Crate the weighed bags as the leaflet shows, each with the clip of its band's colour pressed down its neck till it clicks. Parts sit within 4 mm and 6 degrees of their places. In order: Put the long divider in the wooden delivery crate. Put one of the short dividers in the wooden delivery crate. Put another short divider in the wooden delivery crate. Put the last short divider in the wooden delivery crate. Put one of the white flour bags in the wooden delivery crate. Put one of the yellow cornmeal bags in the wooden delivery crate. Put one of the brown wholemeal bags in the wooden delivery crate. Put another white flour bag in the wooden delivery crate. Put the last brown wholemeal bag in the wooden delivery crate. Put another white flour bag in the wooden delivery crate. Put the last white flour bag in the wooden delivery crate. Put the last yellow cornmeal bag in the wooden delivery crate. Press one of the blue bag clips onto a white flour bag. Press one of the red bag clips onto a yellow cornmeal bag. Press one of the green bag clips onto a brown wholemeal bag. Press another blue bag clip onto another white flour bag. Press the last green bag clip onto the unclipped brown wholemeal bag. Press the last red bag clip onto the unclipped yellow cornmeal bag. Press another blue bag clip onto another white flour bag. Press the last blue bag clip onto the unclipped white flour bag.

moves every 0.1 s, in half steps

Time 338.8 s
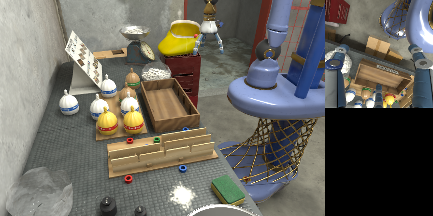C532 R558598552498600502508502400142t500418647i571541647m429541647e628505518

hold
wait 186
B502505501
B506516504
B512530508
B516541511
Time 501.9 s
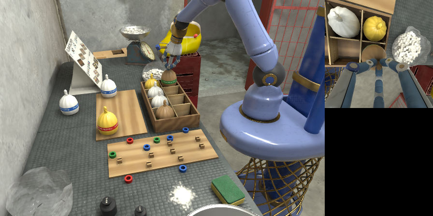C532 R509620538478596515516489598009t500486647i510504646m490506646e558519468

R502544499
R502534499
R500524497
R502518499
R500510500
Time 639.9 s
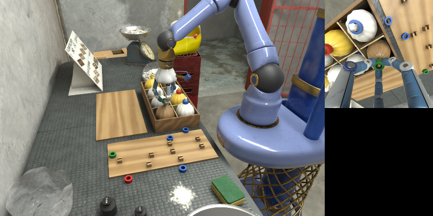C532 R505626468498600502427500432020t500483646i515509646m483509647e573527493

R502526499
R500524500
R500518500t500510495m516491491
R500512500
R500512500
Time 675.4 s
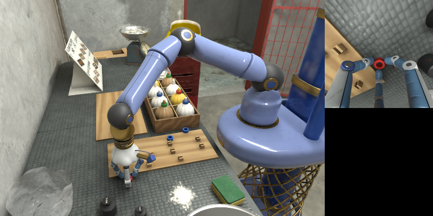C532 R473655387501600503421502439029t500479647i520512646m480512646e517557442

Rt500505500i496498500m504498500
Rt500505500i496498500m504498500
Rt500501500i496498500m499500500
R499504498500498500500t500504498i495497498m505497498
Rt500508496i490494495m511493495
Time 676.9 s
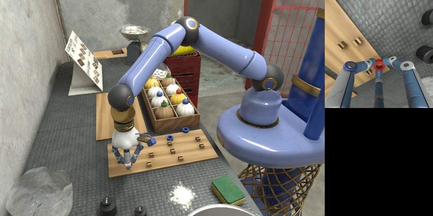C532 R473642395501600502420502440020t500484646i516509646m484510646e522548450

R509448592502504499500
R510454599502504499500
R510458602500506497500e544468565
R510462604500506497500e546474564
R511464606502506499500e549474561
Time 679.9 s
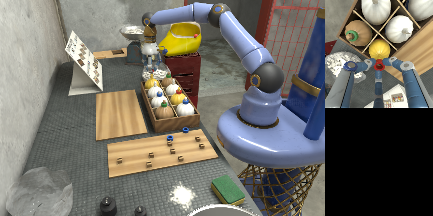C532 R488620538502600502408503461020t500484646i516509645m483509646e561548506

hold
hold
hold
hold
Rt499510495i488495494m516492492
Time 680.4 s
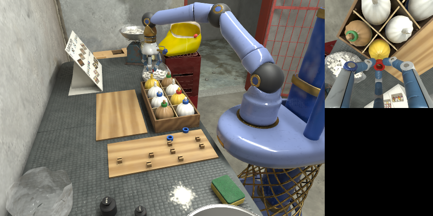C532 R488620538502600503408503461020t500484646i516509645m483509646e561548506

hold
hold
R503504497500500503500e509502508
R505508496498500504500
R504514499
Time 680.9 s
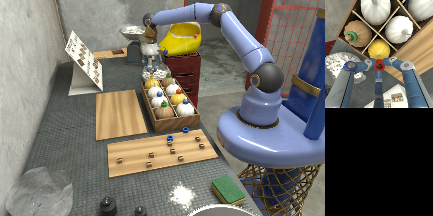C532 R489621537500600502408501461020t500484646i516509645m483510646e563548507

R502518499
R502522499
R501524502
R500526503
R500526500
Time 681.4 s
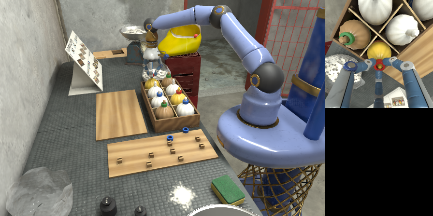C532 R489627537500600502408501461020t500484646i516509645m483510646e563550508

R500522500
R500518500
R500514500
R502512499t499509496
R500504500
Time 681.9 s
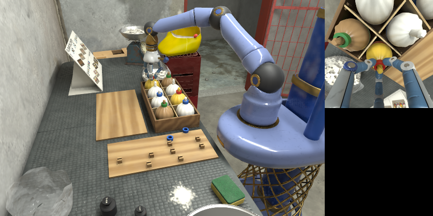C532 R489631537500600502408501461020t500485645i516510645m483510646e562551509

R500496500
R499492498
R500488497
hold
Rt499509496m517491491
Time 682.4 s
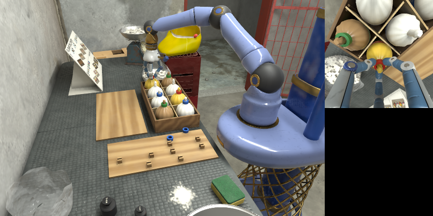C532 R489629537500600502408501461020t500484646i516510645m483510646e562550508

hold
hold
hold
hold
hold
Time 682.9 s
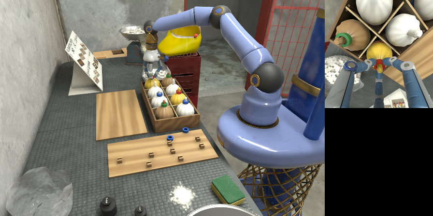C532 R489629537500600502408501461020t500484646i516510645m483510646e562550508

hold
R496498501
R494502502
R496506501
R500508500
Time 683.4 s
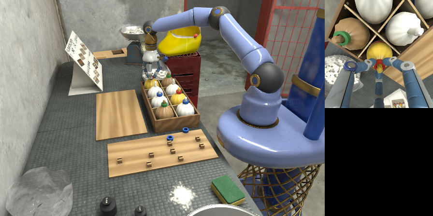C532 R488630537500600502408501461020t500484646i516510645m483510646e562551508

hold
R500502500
Rt499509496i488496495m516491491
hold
hold
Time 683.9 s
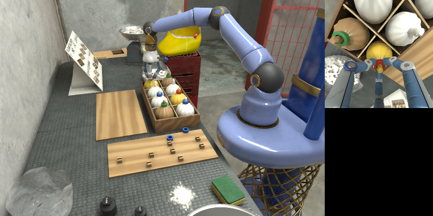C532 R488630537500600502408501461020t500484646i516510645m484510646e562551508

hold
hold
hold
Rt499505498i492497497m510494495
Rt500501500i499500500m502499500
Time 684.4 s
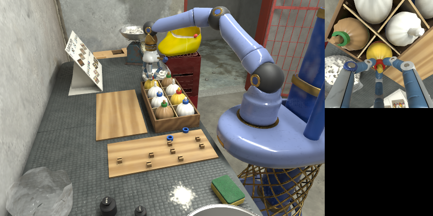C532 R488630537500600502408501461020t500484646i516510646m484510646e561551508

Rt500499500i501500500m499500500
Rt500498500i501501500m499501500
Rt500498500i501501500m498501500
Rt500497500i502501500m498501500
Rt500492500i506504500m494503500
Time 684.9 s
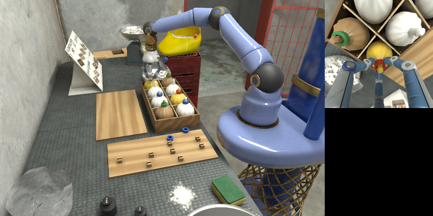C532 R488631537500600502408501461026t500481646i519511646m481511646e561551508

Rt500492500i507504500m495502500
Ri504503500
Ri501501500
hold
R500498500
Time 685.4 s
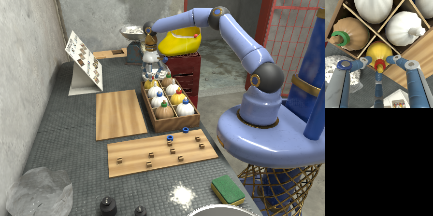C532 R488631537500600502408501461039t500473646i524514646m476513646e561551508

R500496500
R500494500
R500486500
R500464500e504492499
R500446497
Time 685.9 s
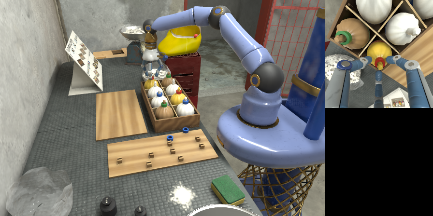C532 R488627537500600502408501461039t500473646i524514646m476514646e562550508

R502442493500504500500
R502446477500508500500
R508452451500516500500
R518462425499526498500
R522472405499534498500e532440463
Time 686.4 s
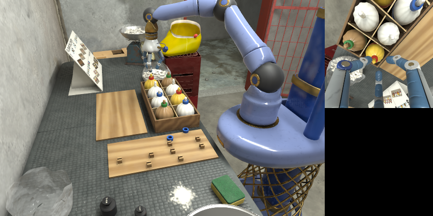C532 R490613527500600502404501472039t500473646i524514646m476514646e566539502

R525482393499538498500e531440459
R527490389499538498500e528442453
R527494389499538498500e521446448
R524498388497538500500
R522502390497538500500
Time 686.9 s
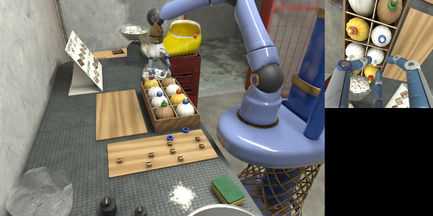C532 R497611498501600502400501506039t500473646i524514646m476514646e572524489

R523510391496538498500
R523514391496540498500e503468448
R525516393499538498500e502472449
R523520394499538498500
R522528395497536500500
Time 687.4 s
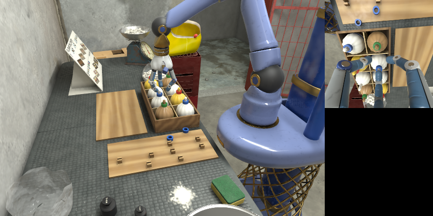C532 R503615468502600501409502540039t500473646i524514646m476514646e573515474

R523536397497536500500
R524542401499536498500
R519552408499534498500
R517566415498530501500e457512486
R516576429498524501500
